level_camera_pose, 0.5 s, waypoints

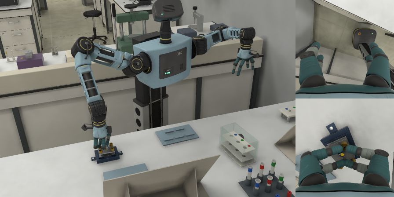R -251 940 1239, 3 100 0, 15 0 99, 5, tips 19 -11 108, 19 10 108, -19 5 107, -19 -5 107. L 535 777 1733, 0 100 0, -81 0 -59, 112, tips 19 66 131, 19 -66 131, -19 -66 131, -19 66 131. Base. Camera 988, -2 48 88, 100 4 0
R437735560503600500515500599005t500500500i500500500m500500500r500500500 L634694683500600500419500441112t500500500i500500500m500500500r500500500 B500500500

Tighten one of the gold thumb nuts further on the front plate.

R437735558503600499552500586000t500510492i500485487m500488490r500512490
